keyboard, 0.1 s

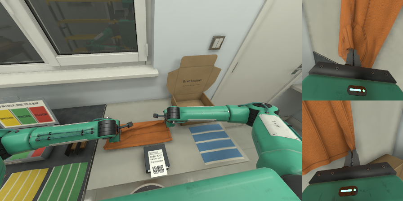R 109 616 435, -6 90 42, -13 -43 89, 3. L -200 577 322, -5 91 42, 13 42 -90, 2. Base. Camera 646, 0 69 73, 100 0 0

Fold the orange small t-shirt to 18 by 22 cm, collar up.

R> f1 s1 i1 x3 L> f5 s3 x1
